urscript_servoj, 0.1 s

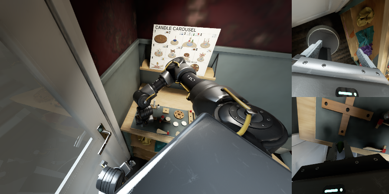R joints 78 37 -116 117 -66 -31 14, 411 -266 72, 13 -6 -99, -44 -90 0, 22. L joints -5 5 -55 122 0 -100 60, 253 -18 60, 13 -22 -97, 7 -97 23, 110. Torso joints 902. Base. Head -38 47. Camera 113 -49 748, 54 -42 -73, -62 -79 0
servoj([1.3556, 0.6394, -2.0230, 2.0398, -1.1471, -0.5458, 0.2401]) # right
rq_move(205) # right
servoj([-0.0853, 0.0849, -0.9573, 2.1277, -0.0056, -1.7498, 1.0519]) # left
rq_move(0) # left
set_torso([0.902])
set_base([0.000, 0.000, 0.0000])
set_head([-0.6644, 0.8138])

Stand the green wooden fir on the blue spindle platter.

servoj([1.3612, 0.6942, -2.0305, 2.0875, -1.1408, -0.5633, 0.1984]) # right
rq_move(255) # right
servoj([-0.0827, 0.0856, -0.9623, 2.1271, -0.0076, -1.7505, 1.0589]) # left
set_base([0.000, 0.000, -0.0002])
